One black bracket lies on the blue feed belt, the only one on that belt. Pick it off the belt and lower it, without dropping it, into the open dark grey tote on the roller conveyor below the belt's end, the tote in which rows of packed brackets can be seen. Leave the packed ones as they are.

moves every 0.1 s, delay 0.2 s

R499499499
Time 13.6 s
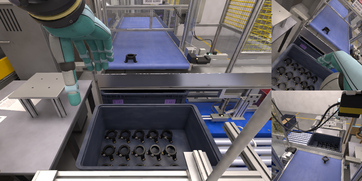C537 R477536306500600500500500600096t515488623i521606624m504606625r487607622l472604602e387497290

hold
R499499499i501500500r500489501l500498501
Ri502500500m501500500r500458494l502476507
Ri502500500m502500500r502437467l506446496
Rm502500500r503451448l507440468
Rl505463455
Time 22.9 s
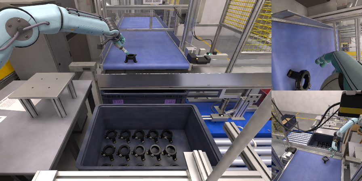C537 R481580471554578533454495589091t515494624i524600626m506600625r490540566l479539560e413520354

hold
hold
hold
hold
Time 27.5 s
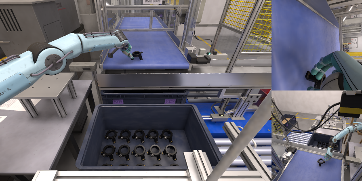C537 R491595481555576534453495588022t515526624i524564626m506562625r490540566l479539560e420550366

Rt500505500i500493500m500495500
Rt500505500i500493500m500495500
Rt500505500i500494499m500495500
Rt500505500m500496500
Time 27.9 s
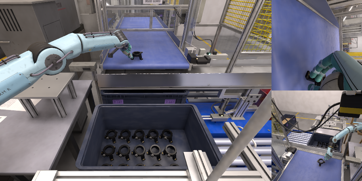C537 R491595481555576534453495588009t515532625i524556626m506556625r490540566l479539560e420550366

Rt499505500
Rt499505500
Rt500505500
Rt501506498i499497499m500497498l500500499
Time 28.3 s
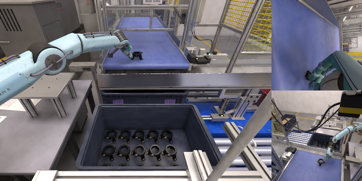C537 R491595481555576534453495588000t515538625i524550625m506551626r490540566l479539560e420550366

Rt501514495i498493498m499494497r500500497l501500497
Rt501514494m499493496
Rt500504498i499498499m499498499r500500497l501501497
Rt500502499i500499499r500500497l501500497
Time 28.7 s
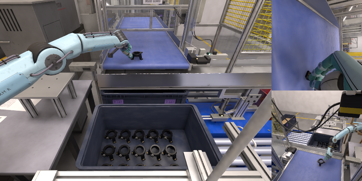C537 R491595481555576534453495588000t515542624i524550625m507550625r490540565l479539559e420550366

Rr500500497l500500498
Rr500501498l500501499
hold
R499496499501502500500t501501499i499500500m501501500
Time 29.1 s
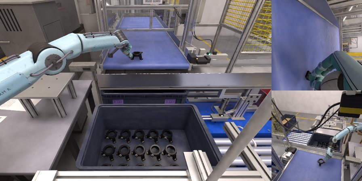C537 R491595481555576534453495588000t515541624i524550625m506549625r490540561l479539555e420550366

R499492498503504502500t500493501i501509502m501510501r500500502l500500502
R500488498505507503500t500484501i501517501m501518502r500500504
R501486497507508504500t500482500i501519500m500519500r500500504
R501487498507509504500t500487500i499515500m500513500l500500502
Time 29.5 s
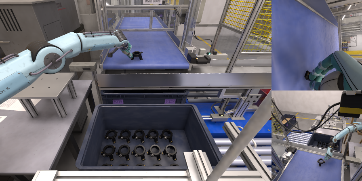C537 R491594481555576534455493589003t515538624i524555626m507555625r491540562l479540556e420549365

R502489498507509504500i499507499m500506499r499500502
R503491499506509504500l500500502
R504493499506509504500r500500501
R505494500506508504500l500499501
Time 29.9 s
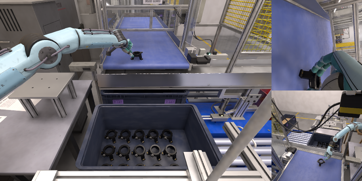C537 R492591481555576534465484592035t515522625i524572625m507572625r490540565l479540558e419543363

R505495501507508504500
R505496502507508504500
R506497502507509504500
R506497502507509504500
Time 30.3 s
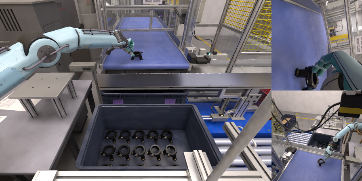C537 R494590481554577534476475594036t515521625i524572625m507572625r490540566l478539559e419541362

R507499502506509504500
R507499503506509504500
R507499504506509504500
R506499505507509504500
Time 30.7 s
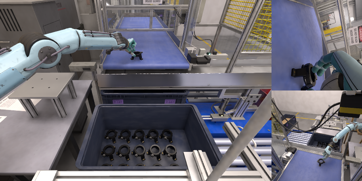C537 R497590482554577534487467594036t515521625i524572625m507572625r490540566l478539559e419542363

R506500505507509504500
R507501505507509504500
R507501504506509504500
R505500503505507503500
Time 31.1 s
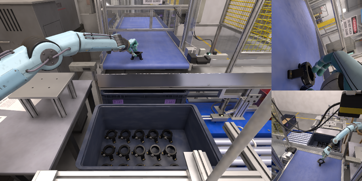C537 R499590484553577535499460591036t515521625i524572625m507572625r490540566l478539559e419545364

R502499502
hold
hold
hold
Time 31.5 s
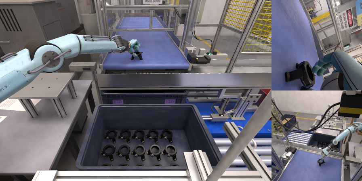C537 R501591486553577535507455589036t515521625i524572625m507572625r490540566l478539559e417548367

hold
hold
hold
R499497499
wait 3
R498501499
R498504499
R499506499
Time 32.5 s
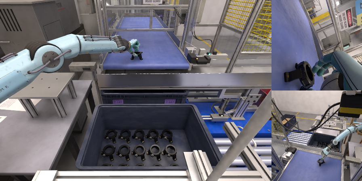C537 R501591486553577535507455589036t515521625i524572625m507572625r490540566l478539559e417549367

R499507499
R499507500
R499508500
R499508500
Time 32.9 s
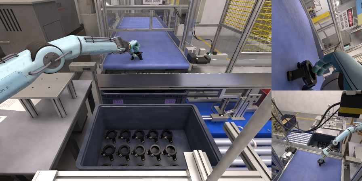C537 R501593486553577535507455589036t515521625i524572625m507572625r490540566l478539559e418550367

R499507500
R498503500501500500500
hold
hold
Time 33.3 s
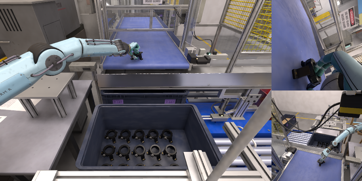C537 R501596486553577535507455589036t515521625i524572625m507572625r490540566l478539559e419552367

hold
hold
R498498497499500501500
R497499496
R495499495498500502500
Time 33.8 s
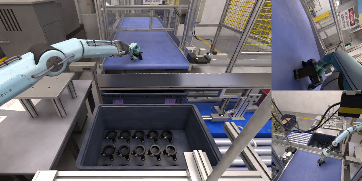C537 R501597487553577535507455589036t515521625i524572625m507572625r490540566l478539559e419552367

R494499495497499502500
R492499494497499503500
R491499494497499504500
R490498492496499504500
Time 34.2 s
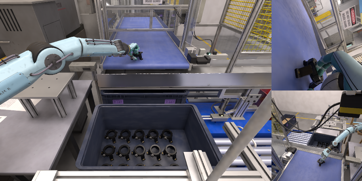C537 R500597485552579534508457590036t515521625i524572625m507572625r490540566l478539559e418550367

R490498492496498504500e490488502
R490497492495498504500e490490503
R490497493496498505500i500500501
R489495493495499505500
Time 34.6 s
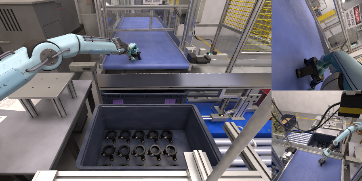C537 R497597483548582531508461592036t515521625i524572625m507572625r490540566l478539559e416546367

R489496491495499505500
R488496491495499505500
R488496491495498505500i500499499
R488496491495498505500
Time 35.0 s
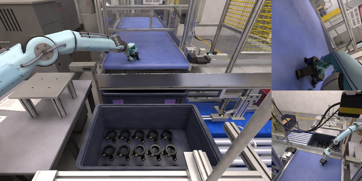C537 R494597481542586527509466594036t515521625i524573626m507572625r490540566l478539559e413543368

R489496491495498505500
R489497491495498505500
R490497491495499505500
R490497492495499505500
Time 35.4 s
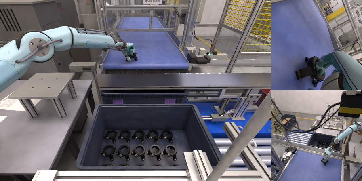C537 R490596478536590523508472596036t515521625i523572625m507572625r490540566l478539559e411540367

R490497492495499505500
R489497493495498504500
R490497493496498504500
R490497494496498504500
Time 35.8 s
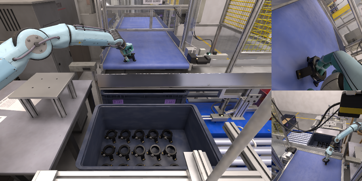C537 R487596476531593518509478597036t515521625i523572625m507572625r490540566l478539559e410538368

R491497494496499504500
R492496494497499504500
R492496494497499503500
R493497494497499503500
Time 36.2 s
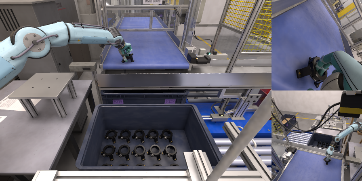C537 R484596474526596514507484598036t515521625i523572625m507572625r490540566l478539559e409537368

R494498495
hold
hold
hold
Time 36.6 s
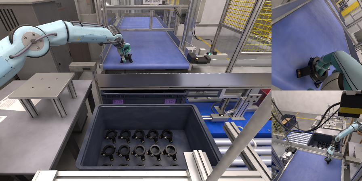C537 R481596472522597511507487599036t515521625i523572625m507572625r490540566l478539559e409536367

R500497501500499501500t500503500i500499500m500498500
R501496503499498500500t500505500i500496500m500496500
R502496504499497500500t500505500m500495500
R502497504499497500500t500505500i500496500m500495500
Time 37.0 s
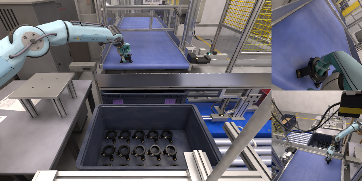C537 R481596472521597511506488599033t515523625i523571625m507571625r490540566l478539559e409536367

R503497503499497500500t500504500i500496500m500496500
R502497503499497500500i500496500
R501497502t500504499i500499500m500498500
Rt500501500
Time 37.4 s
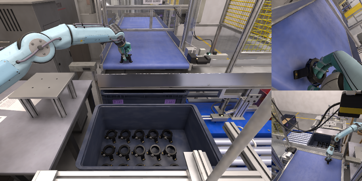C537 R482595474521597510503489599022t515529625i523566625m507565625r490540566l478539559e412542368

Ri500499500
Rt500501500i500499500m500498500
Rt500504500i500496500m500495500
Rt500505500i500496500
Rt500505500i500496500m500495500
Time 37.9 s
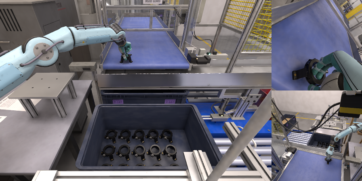C537 R483595474521597510501490599019t515530625i523564625m507563625r490540566l478539559e413546369

Rt500505500i500496500m500495500
Rt500500499i500496500m500497500
Rt500500499i500495500m500500499
Ri500495500
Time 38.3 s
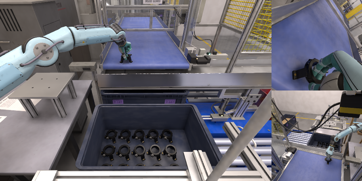C537 R483595474521597510501490599009t515535625i524560625m507558626r490540566l478539559e413546369

Ri500495500
Ri500499500m499499500
Rt501508498i499497498m499496499r500500499l501500499
Rt501515495i498495497m499493497r500500497l501500497
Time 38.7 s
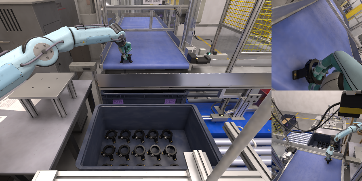C537 R483595474521597510501490599008t515533624i524555626m507558625r490540566l478539559e413546369

Rt502518494i498493497m500493497
Rt502516495m500493497r500500497l501500497
Ri499492497r500500497
Rr500500497l500500498
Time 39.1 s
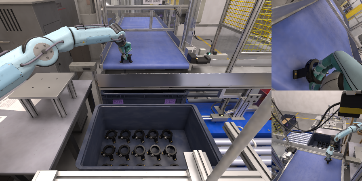C537 R483595474521597510502490599005t515536624i523555625m506556625r490540564l479539557e413546369

Rr500500497l500500498
hold
Rr500501497l500501498
hold
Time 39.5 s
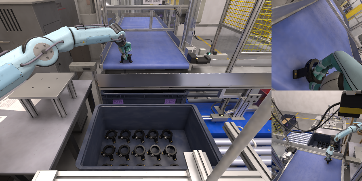C537 R483595474521597510502490599005t515536624i524555625m506557625r491540560l479539554e413546369

hold
R498496498t501515495r499501499l500501499
R498494498
R497491497
R497489497r500501499l500501499
R495487495
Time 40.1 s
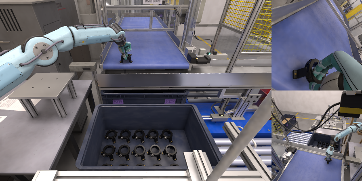C537 R483594474521597510502490599005t515536624i524555625m507557625r490541557l478541552e413545369

R494486493
R494486491
R495486490
R496490493
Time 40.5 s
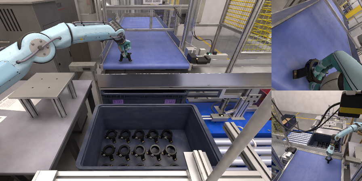C537 R482591473521597510502490599005t515536624i524555625m507557625r490542556l478542551e412541368

hold
hold
hold
R500497495
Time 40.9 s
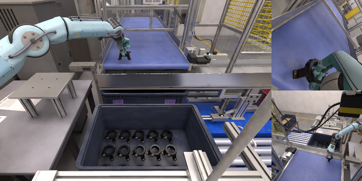C537 R481588471521597510502490599005t515536624i524555625m507557625r490542556l478542551e410536366

R500496492
R501494487
R501493484
R502491479500501500500
R502489475500502500500
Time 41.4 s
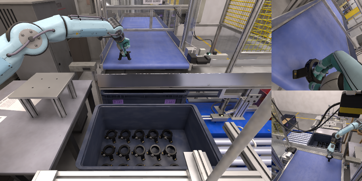C537 R481587469521597510501490599005t515536624i524555625m507557625r490542556l478542551e410533365

R504489470500503500500e491471487
R506489466500505500500e491470484
R509489462500506500500
R511488458500508500500
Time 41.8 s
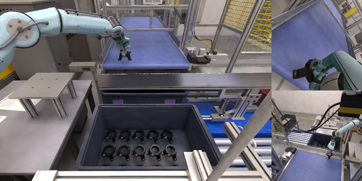C537 R482585462521597510503490599005t515536624i524555625m507557625r490542556l478542551e408524361

R513489456500510500500
R515490456500512500500
R516492456500513500500
R518493456499514500500
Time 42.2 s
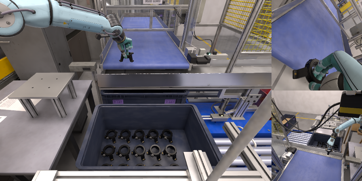C537 R486582448522597508512489599005t515536624i524555625m507557625r490542556l478542551e405514354

R518494457499515500500
R518495458499516500500
R518496458500517500500
R519497458500518499500
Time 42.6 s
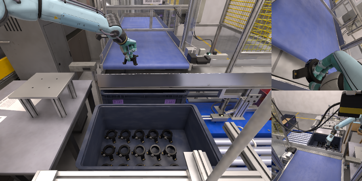C537 R492580434523597504528490596005t515536624i524555625m507557625r490542556l478542551e403507348

R520497458500519499500
R520498459500520500500e488496504
R522499459500520500500
R523501459500521500500t501514495m499492496r500501500
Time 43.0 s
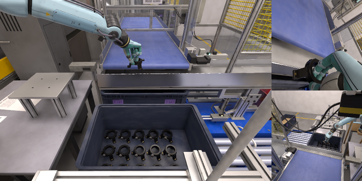C537 R499579420523597499547489588005t515536624i524555625m507557625r490542556l478542551e400503345

R525503459499521500500
R525504460499521500500
R526505461499521499500
R525507463500521499500
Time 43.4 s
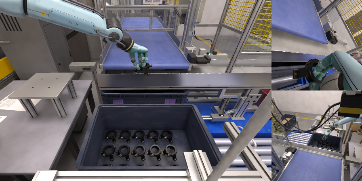C537 R507580405522597494567490574005t515536624i524555625m506556625r490543556l478542551e397503347

R525507463500521499500
R525508463500520500500
R525509463499520500500
R526510462499520500500
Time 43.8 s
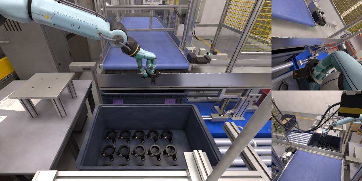C537 R516582393520597489583490555005t515536624i524555625m506556625r490543556l478542551e397507353

R527513464499519499500
R527514464500518499500e516531517
R527516465500517499500
R526517466500517500500
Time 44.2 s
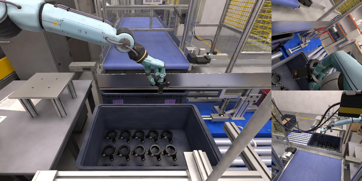C537 R525586380516597484593490535005t515536624i524555625m506556625r490543556l478542551e401516359

R526520467500516500500
R525522468500515500500
R525524469500513499500
R524526471500511500500
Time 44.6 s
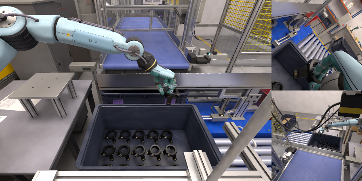C537 R534593369513597481598490515005t515536624i524555625m506556625r490543556l478542551e407527363

R523528473500510499500
R522530475500509500500
R520533477500507499500
R519535478500505499500
